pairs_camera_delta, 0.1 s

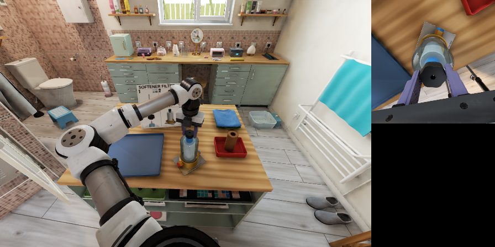R 19 47 634, 0 77 64, 94 22 -26, 43. Base. Head -6 40. Camera 658, 0 -77 -64

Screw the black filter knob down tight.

position x=+0 y=-1 z=+1 rotation rx=+0.0 ry=-0.4 rz=-0.3 grip=+13 | base forward=+0 left=+0 turn_left=+0.0 | head pan=-0.1 tilt=+0.0
